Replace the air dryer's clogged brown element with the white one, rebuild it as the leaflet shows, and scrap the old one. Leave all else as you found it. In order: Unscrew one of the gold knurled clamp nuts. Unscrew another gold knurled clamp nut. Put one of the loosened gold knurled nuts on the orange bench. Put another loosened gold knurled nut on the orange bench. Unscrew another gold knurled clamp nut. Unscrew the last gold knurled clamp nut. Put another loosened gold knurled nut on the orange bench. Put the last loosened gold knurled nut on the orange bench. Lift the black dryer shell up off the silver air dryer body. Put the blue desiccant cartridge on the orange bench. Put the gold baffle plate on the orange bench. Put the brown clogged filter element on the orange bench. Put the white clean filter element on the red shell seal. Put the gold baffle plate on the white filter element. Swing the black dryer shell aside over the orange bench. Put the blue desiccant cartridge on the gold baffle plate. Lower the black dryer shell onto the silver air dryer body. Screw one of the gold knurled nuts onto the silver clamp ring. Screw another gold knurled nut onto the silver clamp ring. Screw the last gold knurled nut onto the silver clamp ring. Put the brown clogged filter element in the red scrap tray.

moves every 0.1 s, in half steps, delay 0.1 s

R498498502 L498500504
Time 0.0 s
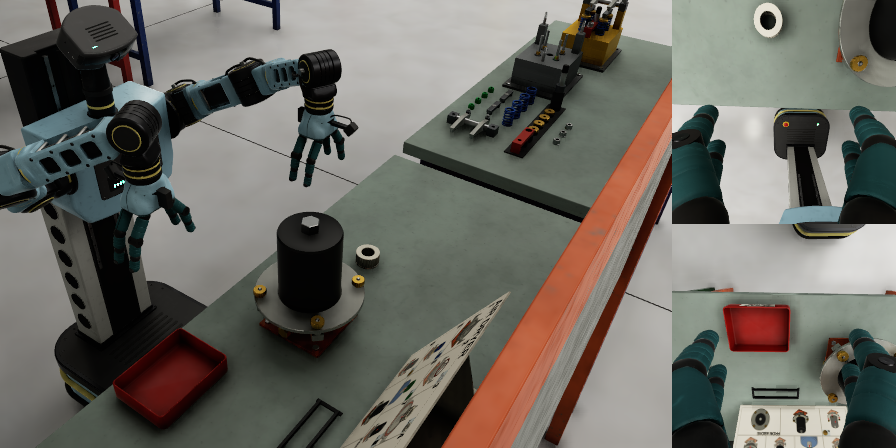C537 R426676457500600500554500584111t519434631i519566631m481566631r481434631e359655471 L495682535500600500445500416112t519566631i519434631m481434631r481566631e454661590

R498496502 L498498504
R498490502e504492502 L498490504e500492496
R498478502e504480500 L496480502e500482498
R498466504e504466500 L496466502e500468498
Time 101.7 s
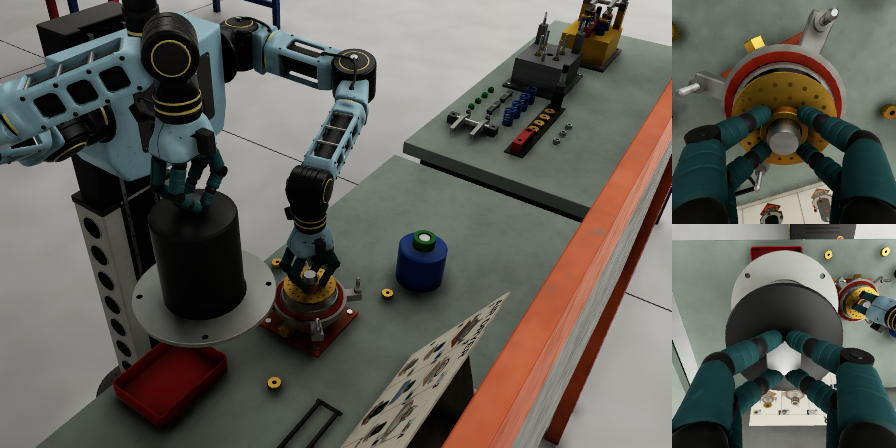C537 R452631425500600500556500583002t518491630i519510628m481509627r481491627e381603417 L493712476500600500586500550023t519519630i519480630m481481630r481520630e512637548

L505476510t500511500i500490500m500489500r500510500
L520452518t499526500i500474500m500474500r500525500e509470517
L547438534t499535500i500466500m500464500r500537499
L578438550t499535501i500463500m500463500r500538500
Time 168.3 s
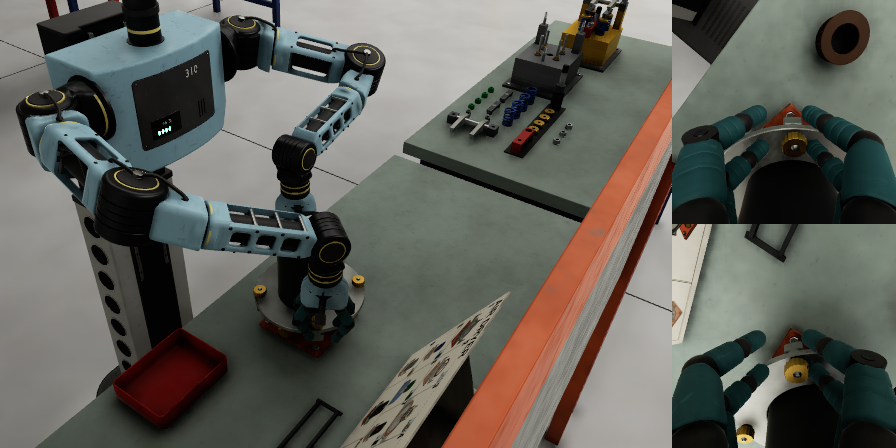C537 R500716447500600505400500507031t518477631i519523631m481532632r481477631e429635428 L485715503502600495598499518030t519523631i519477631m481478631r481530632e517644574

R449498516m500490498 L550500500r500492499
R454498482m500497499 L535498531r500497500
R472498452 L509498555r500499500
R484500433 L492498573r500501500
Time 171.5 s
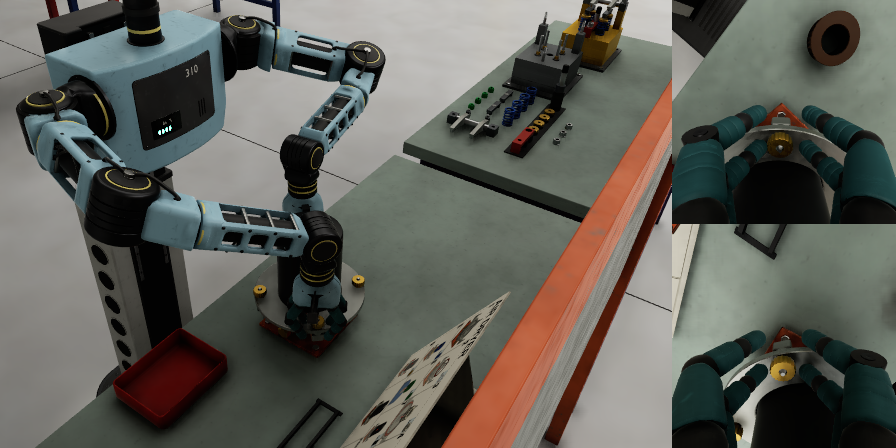C537 R497716447500600506400500504031t518477631i519523631m481523631r481477631e427634426 L488715505501600494597500522030t519523631i519477631m481476631r481523631e517644577

R502500500500480498500 L490498499500470500500m500501500
L494498500500480500500
L496500500m500499500
R498498502
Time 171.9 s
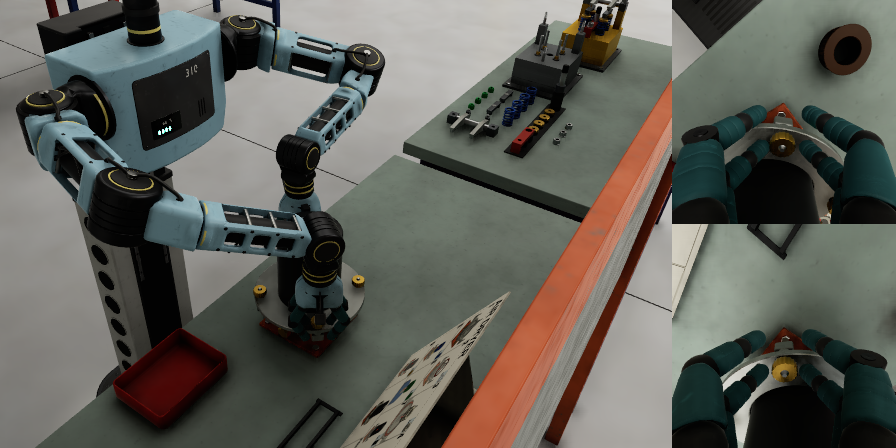C537 R498716447500600506400500494031t518477631i519523631m481523631r481477631e428634427 L487715505502600495593500537030t519523631i519477631m481478631r481523631e517645576

hold
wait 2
Rm500485499r500516499
Rm500480495r500520495
Rm500480495r500521495
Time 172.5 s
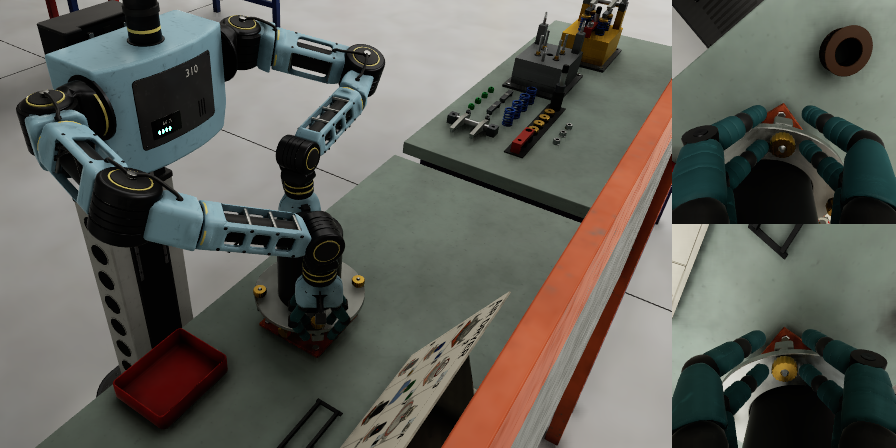C537 R498716447500600506400500494031t518477631i519523631m481521631r481479631e427634427 L487715505502600495593500537030t519523631i519477631m481477631r481523631e517646576

Rm500476490r500524490
hold
Rr500524489
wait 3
Lm500516499r500484499
Lm500521495r500480495
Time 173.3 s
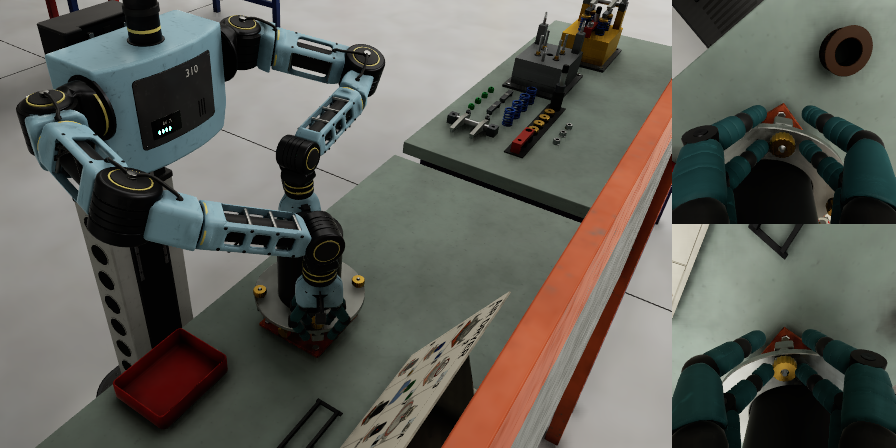C537 R498716447500600506400500494031t518477631i519523631m481518632r481483632e427634427 L487715505502600495593500537030t519523631i519477631m481477631r481523631e517646576

Lm500521494r500480495
Lm500525490r500476490
Lr500476489
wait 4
R496500500500516500500 L502500502500514500500
R492500501500530500500 L504500502500530500500
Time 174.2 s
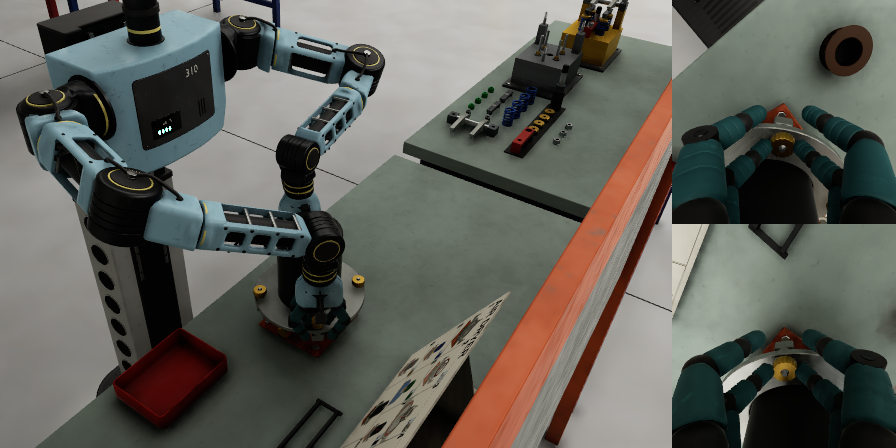C537 R498716447500600506400500494031t518477631i519523631m481518632r481483632e427634427 L487715505502600495593500537030t519523631i519477631m481481632r481517631e517645576

R490500501500544500500 L506498501500544500500
R490500503500548500500 L506498501500548500500
R488500503500550500500 L506498501502550498500
R490500505500548500500 L506500503502548498500
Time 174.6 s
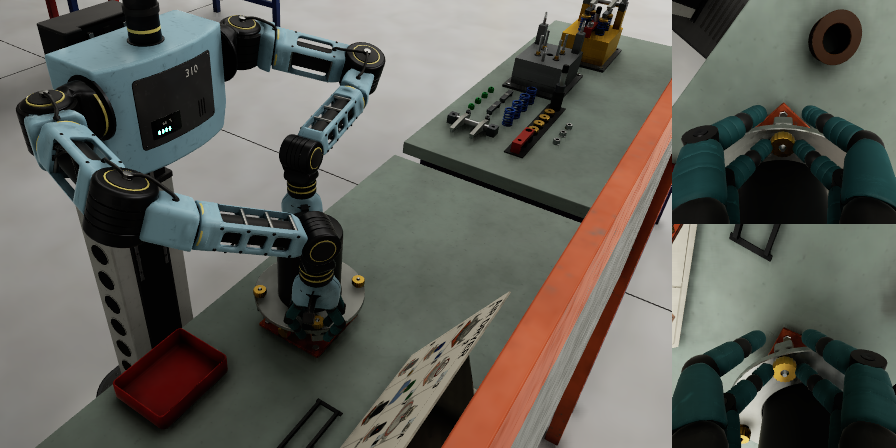C537 R497716447501600506401500516031t518477631i519523631m481519632r481483632e426634426 L488715505501600494599500516030t519523631i519477631m481481632r481517631e517645577

R492500505500536500500 L504500504500536498500
hold
hold
L498498502500504500500
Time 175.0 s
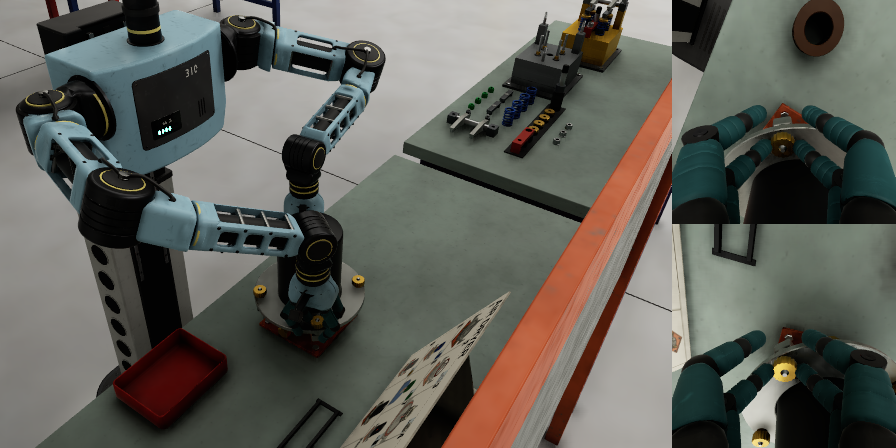C537 R496716447502600505406500534031t518477631i519523631m481518632r481483632e425633425 L489715505500600494600499498030t519523631i519477631m481481632r481517631e518644578

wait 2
R498496502m500482493r500518493 L498496502m500519493r500482492
R498494502m500494498r500506498 L498494502m500507498r500494498
R498492502t500499500i500501500m500501500r500499500 L500492502t500501500i500499500m500499500r500501500
R500486502500502500500t500496500i500504500m500503500r500497500 L500486500t500504500i500496500m500497500r500503500
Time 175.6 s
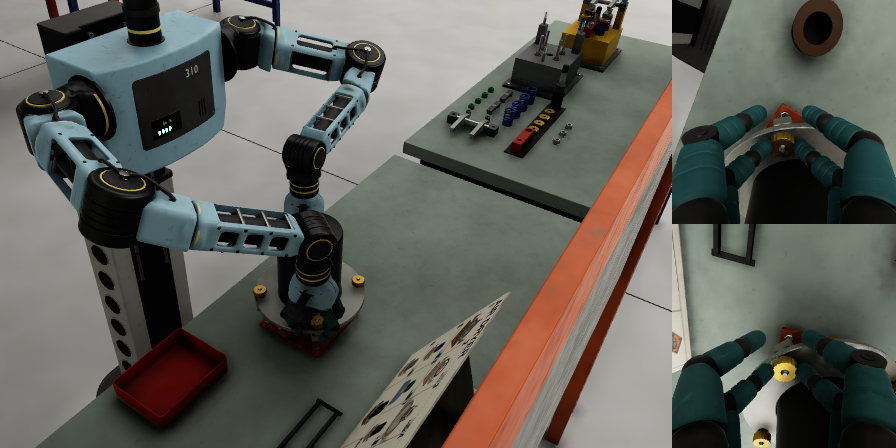C537 R496716447502600505406500534031t518477631i519523631m481519632r481482632e425633425 L489715505500600495600500497030t519523631i519477631m481481633r481517632e518644578

R512464499500506500500t500494500i500506500m500505500r500495500 L500462500t500506500i500494500m500495500r500505500e504476500
R532444495500512500500t500486501i500514500m500520499r500478499e521476516 L500438504t500504500i500496500m500490499r500511500e502478500
R569442488498522500500t500490500i500511500m500517499r500482499 L512422529502500500500m500492499e505458538
R603452485498534500500m500513499r500487499 L527418560m500496499r500506500e497456566
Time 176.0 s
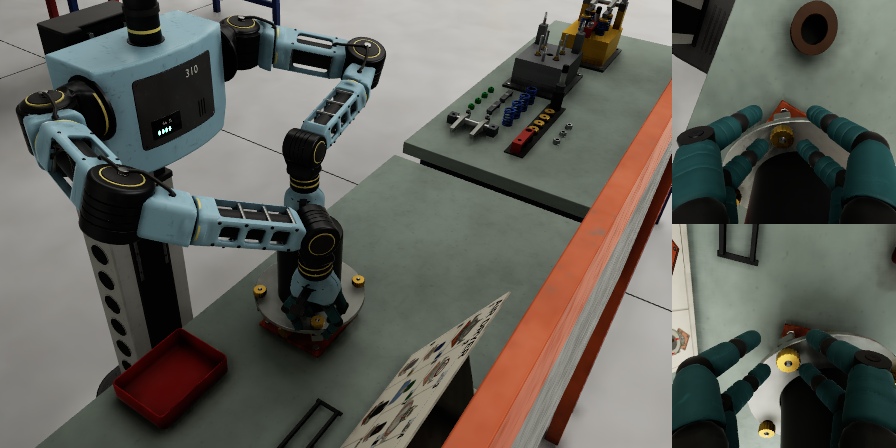C537 R498712447502600505407500537043t518470631i519529631m481525632r481476632e426632426 L489710505500600495600499497039t519528631i519472631m481475633r481522632e518641578

R626466496498546502500m500504499 L541422587504500500500m500500499
R630474515498552500500 L548428598r500500499
R606480543498548500500 L544442593504500502500
R577482562496540498500 L535452581504500502500
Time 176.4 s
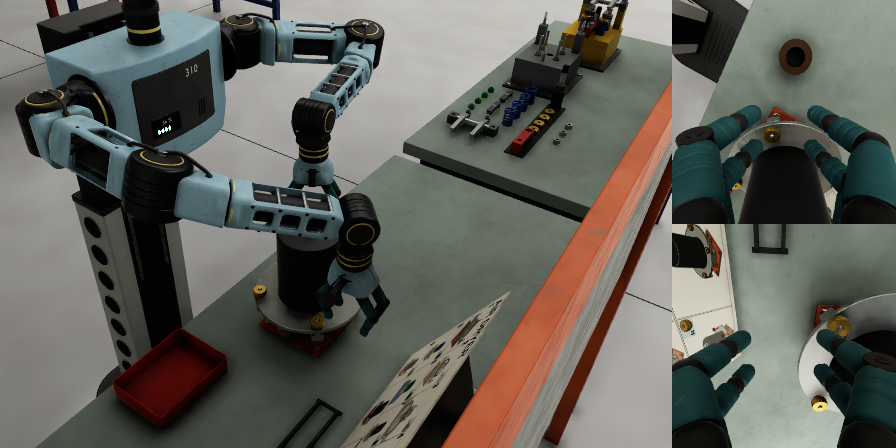C537 R515705445501600504417499555057t518463631i519537631m481537631r481463631e440632440 L494698516501600495600499497040t519528631i519472631m481472632r481528632e517635591

R554486574496534498500 L528460568506500500500
R536488565498528498500e544532645 L530458568506500500500
R518492547e523526610 L539450579506500500500
L536454575
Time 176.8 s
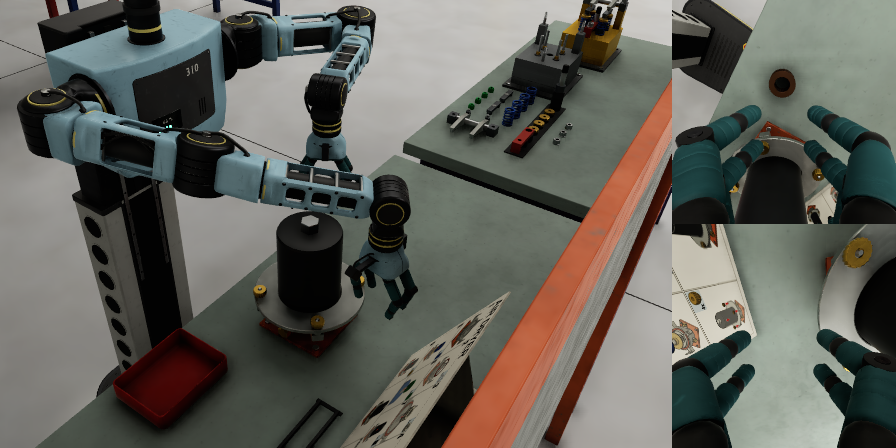C537 R527703455502600503430499571057t518463631i519537631m481537631r481463631e450637463 L500690528500600497600499497040t519528631i519472631m481472631r481528631e513632605

L525468554
R492500501498502500500
hold
R494500499
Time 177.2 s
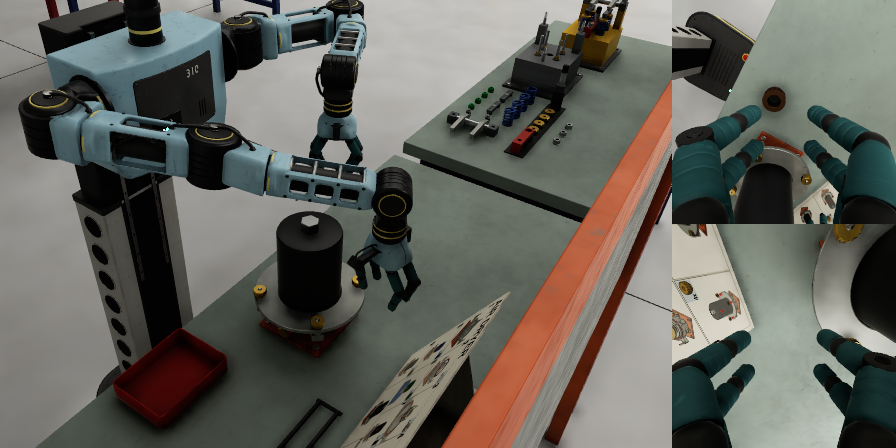C537 R528702458503600503433500574057t518463631i519537631m481537631r481463631e451639470 L505685538500600498600500497040t519528631i519472631m481472631r481528631e507631615

L498498500
hold
hold
hold
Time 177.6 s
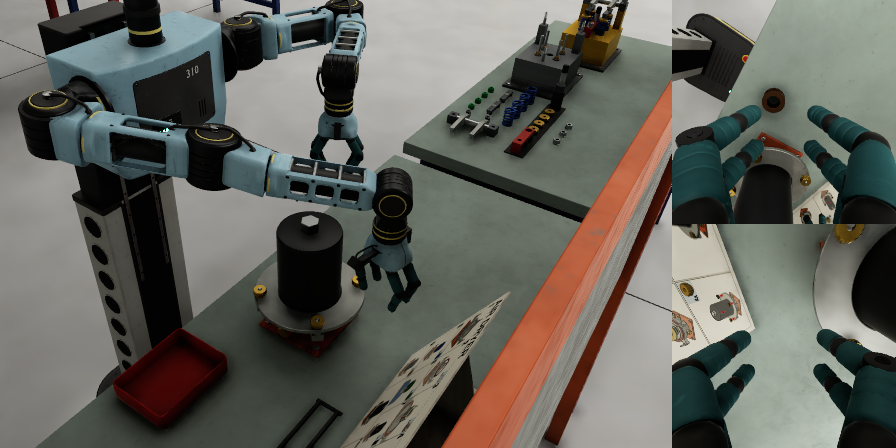C537 R528702458502600502433500574057t518463631i519537631m481537631r481463631e451639470 L505685538500600499600500497040t519528631i519472631m481472631r481528631e507631615

hold
L496498498
L496498498
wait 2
R490480505500502500500e492486447 L509494515500498500500
R485462511498504500500e485472417 L521490532500496500500
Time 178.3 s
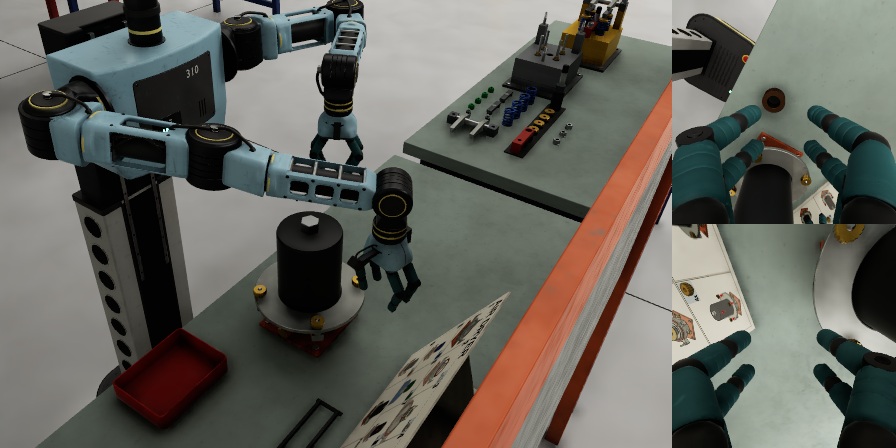C537 R528702458502600502433500574057t518463631i519537631m481537631r481463631e451639470 L505685538500600499600500497040t519528631i519472631m481472631r481528631e507631615

R477446514498508502500 L530486548500494500500
R474426520498510502500 L544480567500492500500
R472404526498514502500 L559474587502490500500
R473384536500518502500 L571472606502488500500
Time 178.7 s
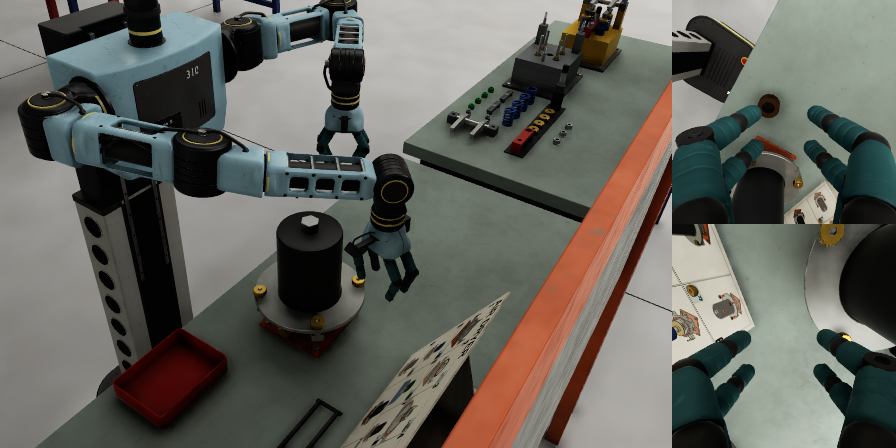C537 R527696460502600501435501576057t518463631i519537631m481537631r481463631e449634457 L509683544500600499600500499040t519528631i519472631m481472631r481528631e503631621

R474376546500522502500 L576472616502486498500
R467390567502526502500 L572474612502486498500
R459416592502530502500 L565478601502488498500
R451444612502532502500 L546484574
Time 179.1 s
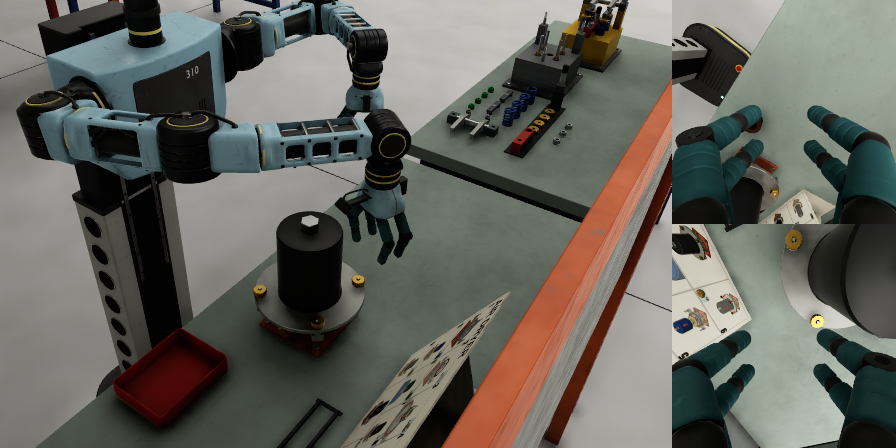C537 R523678467501600500444501583057t518463631i519537631m481537631r481463631e446624453 L521679561500600499600500506040t519528631i519472631m481472631r481528631e492632632

R448466625502534502500 L526490544
R447488631500532502500 L510494519502498500500
R447506631502532502500
R446530627502532502500
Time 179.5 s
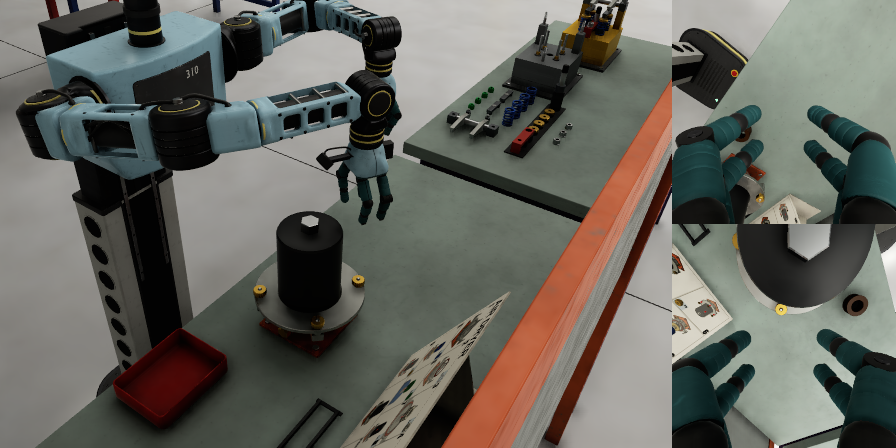C537 R516671485501600500459501591057t518463631i519537631m481537631r481463631e445619453 L527677570500600499600500509040t519528631i519472631m481472631r481528631e487632635

R448552621502530500500
R451574610502528500500
R454590602502524500500
R458600594502522502500
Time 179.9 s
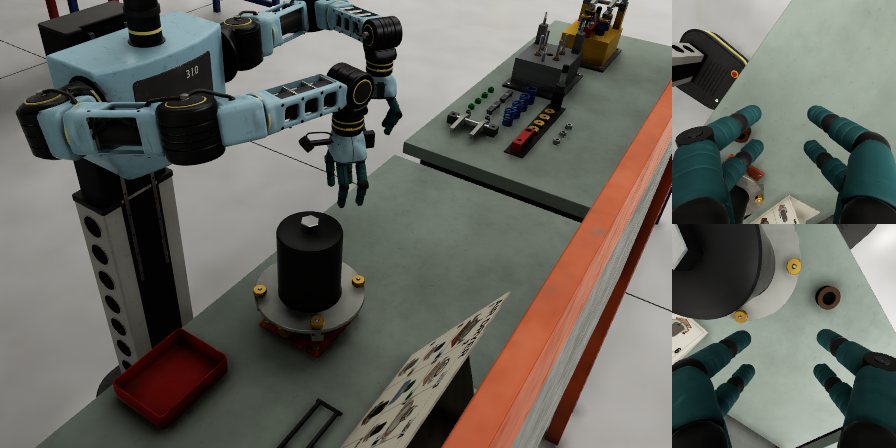C537 R508678504501600499475501597057t518463631i519537631m481537631r481463631e447620457 L527677571500600499600500510040t519528631i519472631m481472631r481528631e487632635

R459606588502520500500
R462610577502520500500
R465614565502518500500
R472618552502516500500
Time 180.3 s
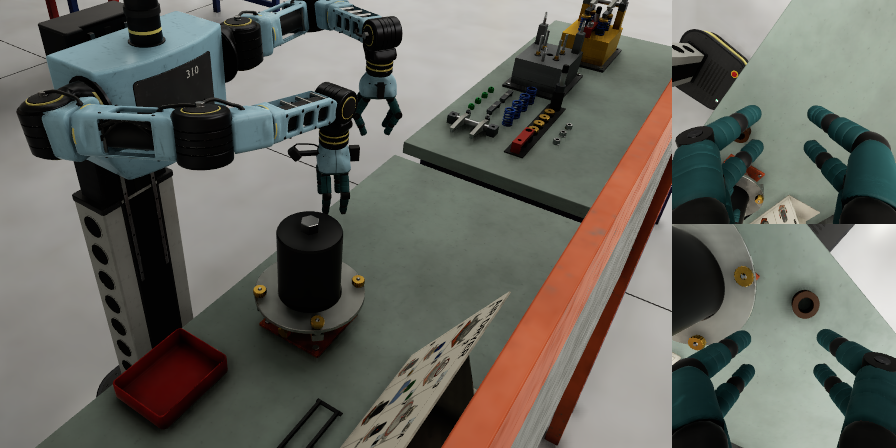C537 R502694518500600500487501599057t518463631i519537631m481537631r481463631e450627463 L527677571500600499600500510040t519528631i519472631m481472631r481528631e487632635

R477618540502514500500
R482612528502512498500
R486602519500510498500
R491576509500508498500
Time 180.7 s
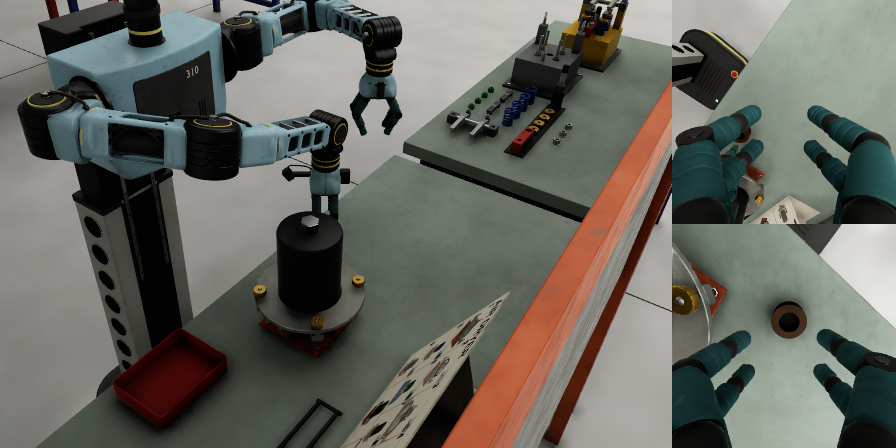C537 R499713526500600500495500600057t518463631i519537631m481537631r481463631e451636469 L527677571500600499600500510040t519528631i519472631m481472631r481528631e487632635

R492544505
hold
hold
hold
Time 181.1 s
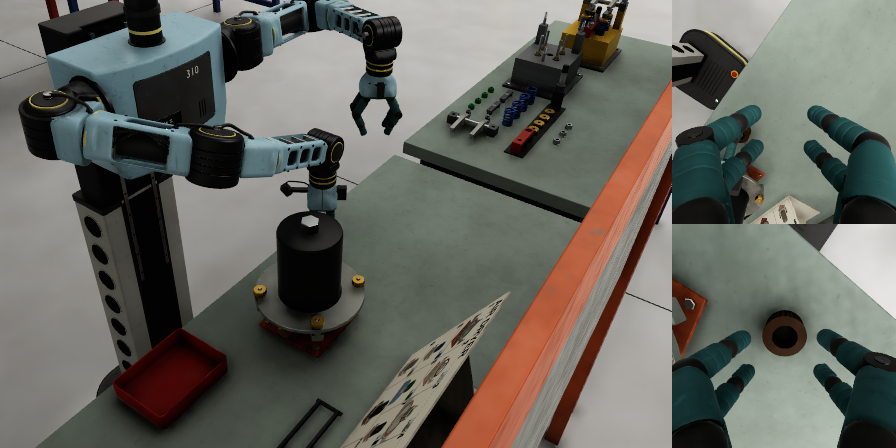C537 R498723527500600500499500600057t518463631i519537631m481537631r481463631e451641472 L527677571500600499600500510040t519528631i519472631m481472631r481528631e487632635

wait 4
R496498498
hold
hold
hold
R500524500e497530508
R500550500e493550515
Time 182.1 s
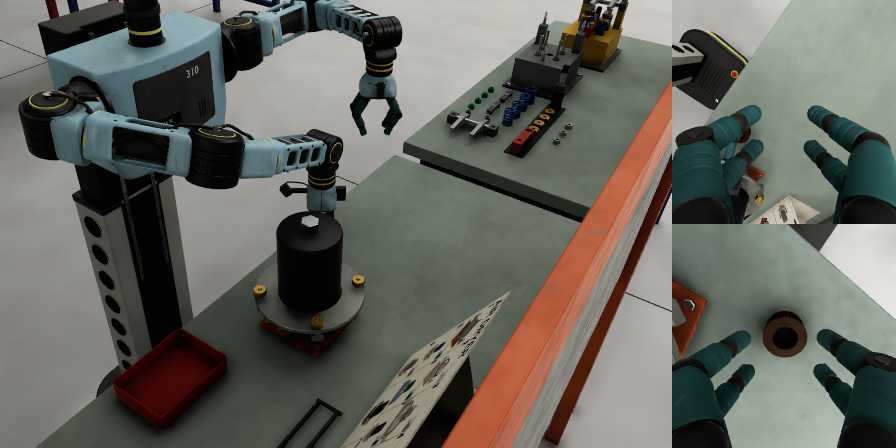C537 R498723527501600500498500600057t518463631i519537631m481537631r481463631e451641471 L527677571500600499600500510040t519528631i519472631m481472631r481528631e487632635

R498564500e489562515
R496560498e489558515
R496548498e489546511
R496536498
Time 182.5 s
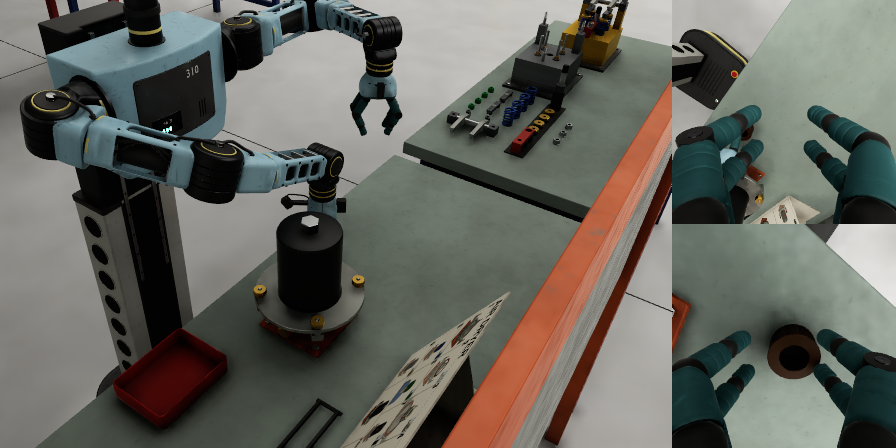C537 R498732527500600500498500600057t518463631i519537631m481537630r481463631e450649473 L527677571500600499600500510040t519528631i519472631m481472631r481528631e487632635

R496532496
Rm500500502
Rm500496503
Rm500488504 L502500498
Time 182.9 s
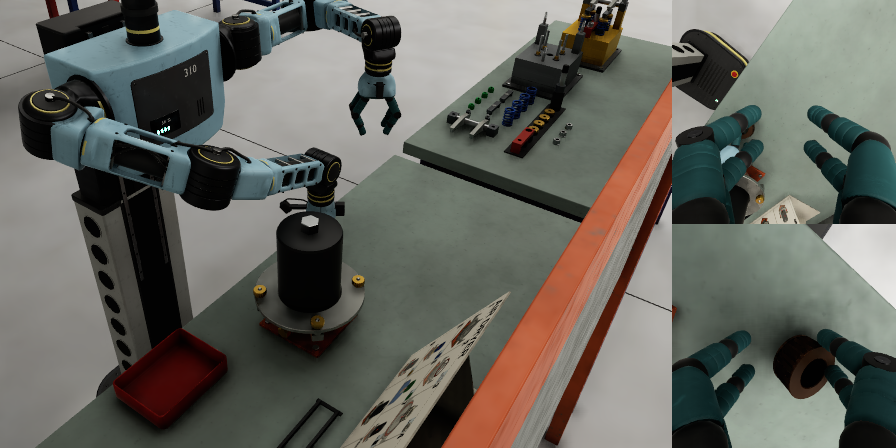C537 R498734528502600503498497600058t518463631i519537631m481548629r481463631e449652473 L527677571500600499600500510040t519528631i519472631m481472631r481528631e487632635

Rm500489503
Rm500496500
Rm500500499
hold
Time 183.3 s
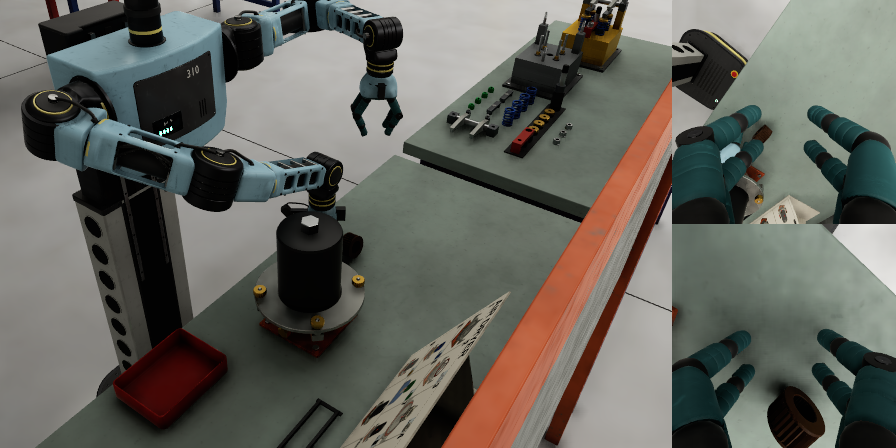C537 R498736527501600500498500600058t518463631i519537631m481535632r481463631e449653474 L528677570500600499600500510040t519528631i519472631m481472631r481528631e487632635

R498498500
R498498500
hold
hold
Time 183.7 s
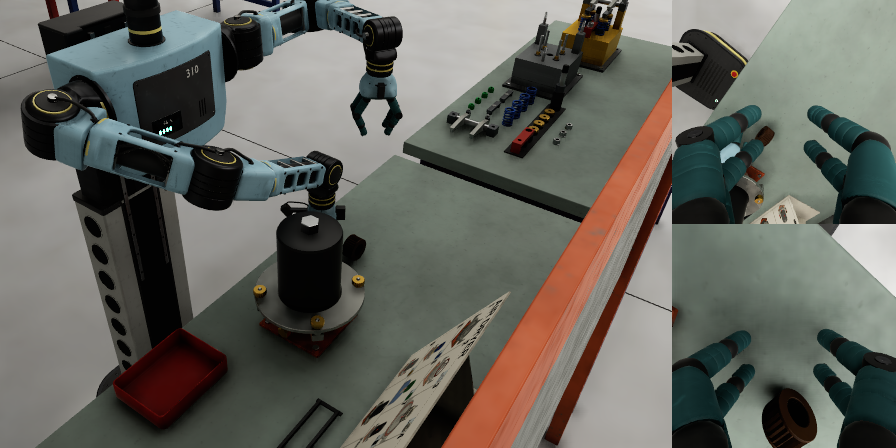C537 R498736527501600500498500600058t518463631i519537631m481537631r481463631e449653474 L528677571500600499600500510040t519528631i519472631m481472631r481528631e487632635

hold
R496476500
R498452500
R498426500
R500412500
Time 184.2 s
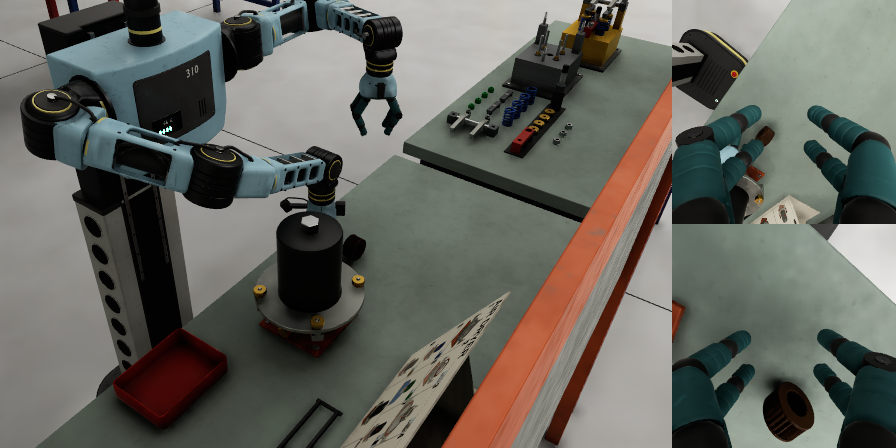C537 R498732527501600500499500600058t518463631i519537631m481537631r481463631e449651473 L528677571500600499600500510040t519528631i519472631m481472631r481528631e487632635

R498412500
R498422500
R496448500
R498472500
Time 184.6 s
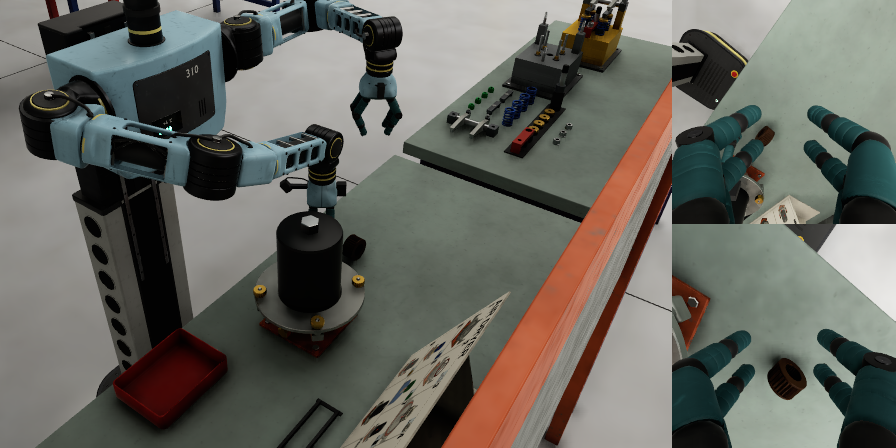C537 R498719527501600500498500600058t518463631i519537631m481537631r481463631e451645470 L528677571500600499600500510040t519528631i519472631m481472631r481528631e487632635

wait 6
R498500498
hold
hold
R522510496500504500500
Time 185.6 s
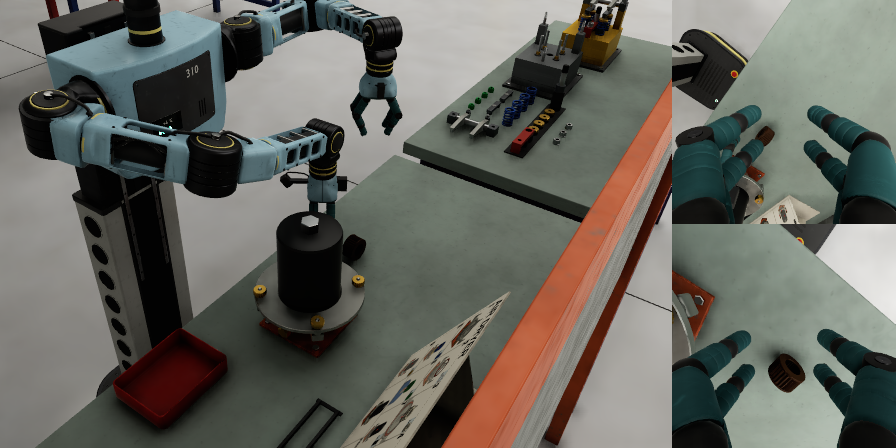C537 R498717527501600500498500600058t518463631i519537631m481537631r481463631e451643469 L528677571500600499600500510040t519528631i519472631m481472631r481528631e487632635

R542520495500508500500
R542520495500510500500
hold
R510504497
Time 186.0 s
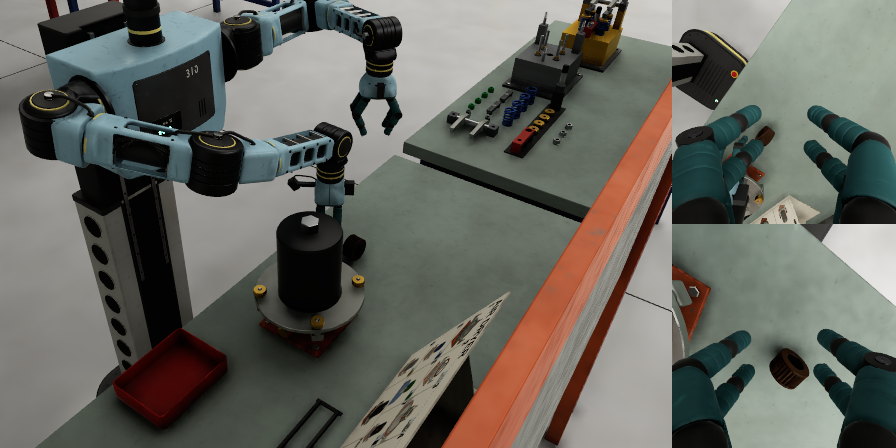C537 R503719527500600500502500600058t518463631i519537631m481537631r481463631e451645473 L528677571500600499600500510040t519528631i519472631m481472631r481528631e487632635

hold
hold
hold
hold
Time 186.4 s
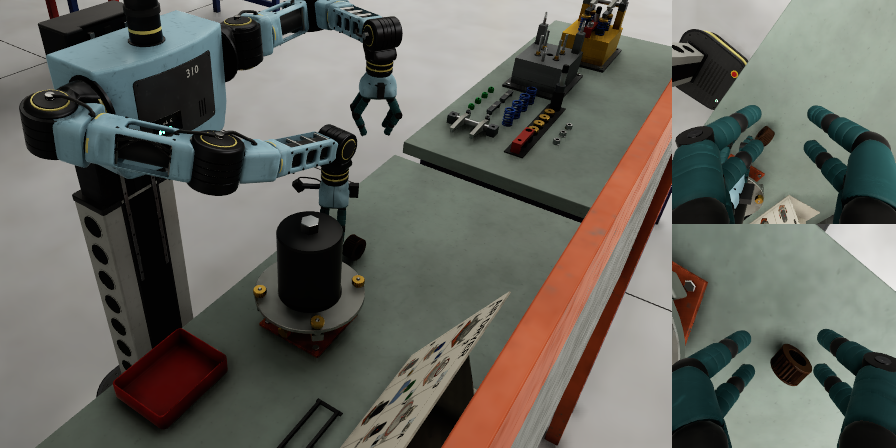C537 R504720526500600500503500600058t518463631i519537631m481537631r481463631e451645474 L527677570500600499600500510040t519528631i519472631m481472631r481528631e487632635

R502500500500488496500
R506500500501474492500
R510500497501462488500
R514498497501456486500
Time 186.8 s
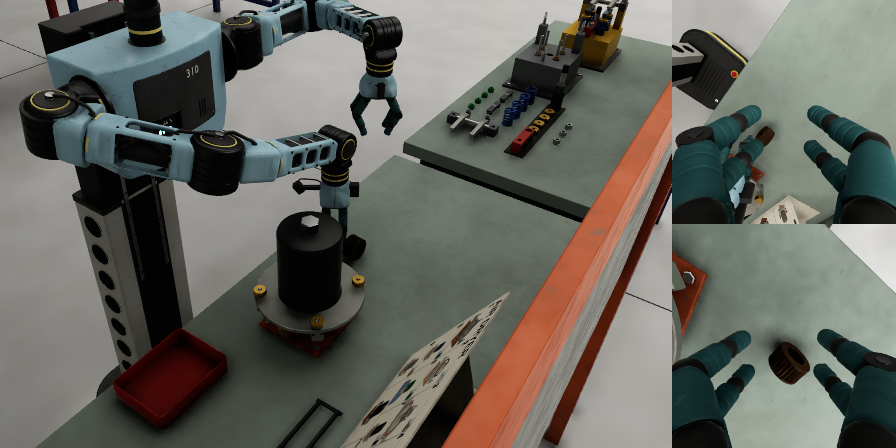C537 R505720526503600500496500600058t518463631i519537631m481537631r481463631e451645474 L528677571500600499600500510040t519528631i519472631m481472631r481528631e487632635

R516498495503454486500
R516498497503452486500
R516498497505450486500
R516498495505450484500
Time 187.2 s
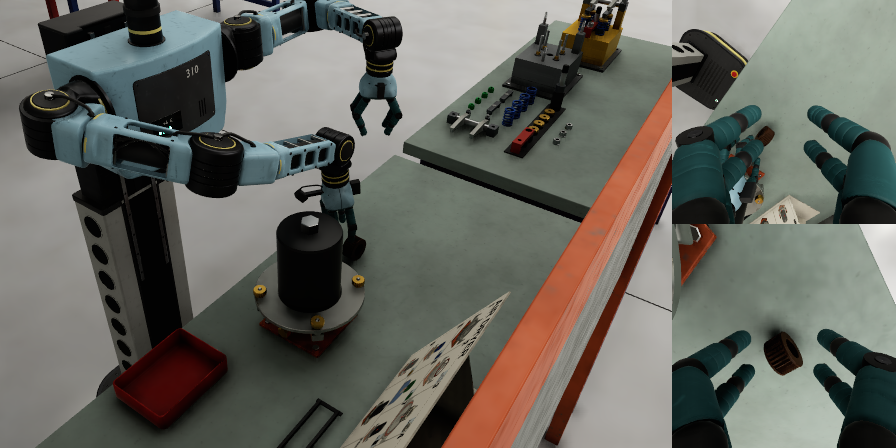C537 R508720526510599503471500596058t518463631i519537631m481537631r481463631e451645472 L528677571500600499600500510040t519528631i519472631m481472631r481528631e487632635

R516498495507452485500
R516498495507452485500
R518500495509452487500
R518502497509452487500
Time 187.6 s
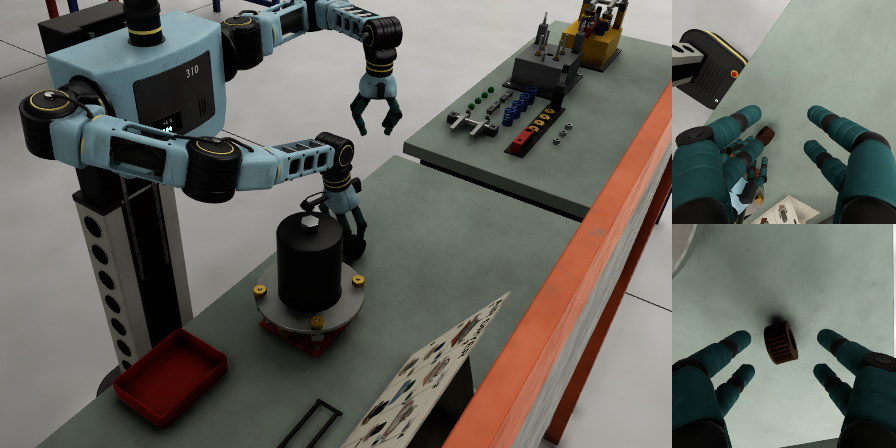C537 R511720526516598510446500584058t518463631i519537631m481537631r481463631e450645468 L528677571500600499600500510040t519528631i519472631m481472631r481528631e487632635

R520512498509452487500
R520524500509456489500
R518540504507468491500
R515552509
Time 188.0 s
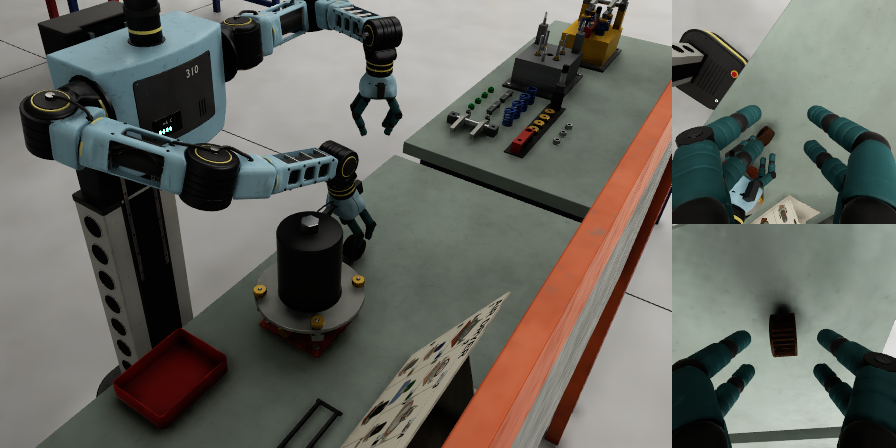C537 R515722526518597519426500568058t518463631i519537631m481537631r481463631e449647466 L528677571500600499600500510040t519528631i519472631m481472631r481528631e487632635

R511552511
R507544511
R503528508
hold
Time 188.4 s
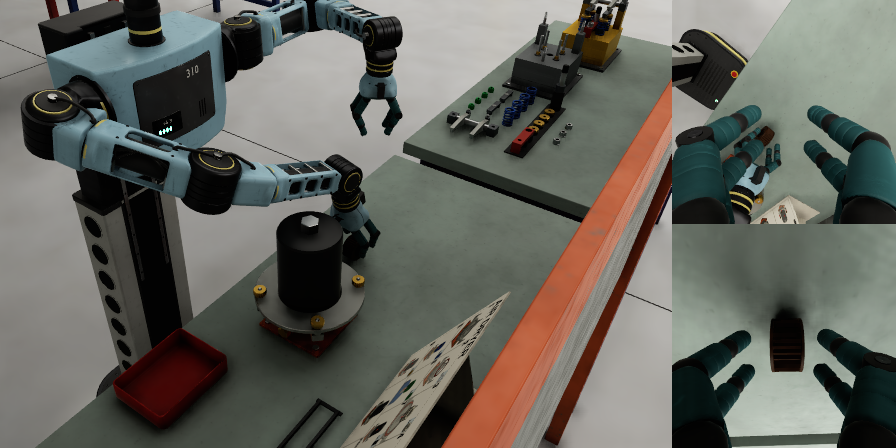C537 R517730527518596521423500564058t518463631i519537631m481537631r481463631e449653471 L528677571500600499600500510040t519528631i519472631m481472631r481528631e487632635

hold
hold
hold
Rt500506501i500494500m500494500r500506500
Rt500512501i500488500m500488500r500512500
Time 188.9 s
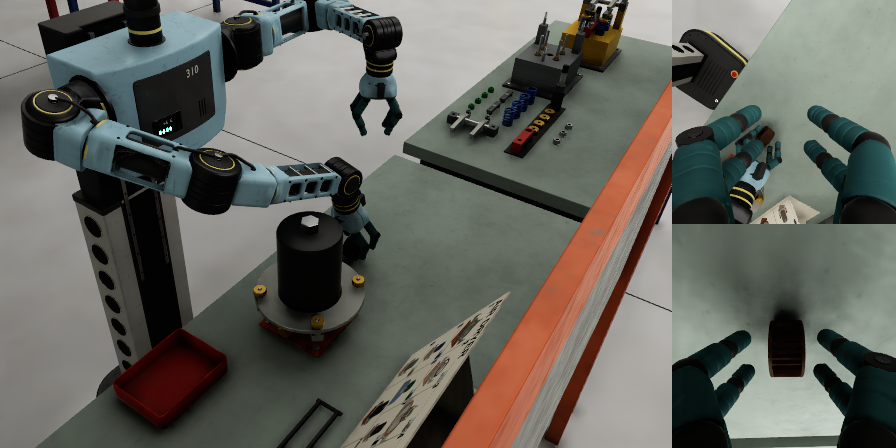C537 R517732528518596521423500564058t518463631i519537631m481537631r481463631e449654473 L528677571500600499600500510040t519528631i519472631m481472631r481528631e487632635

Rt500512500i500488500m500488500r500512500
Rt500513500i500488500m500488500r500512500
Rt500512500i500487500m500487500r500512500
Rt500506500i500494500m500494500r500506500
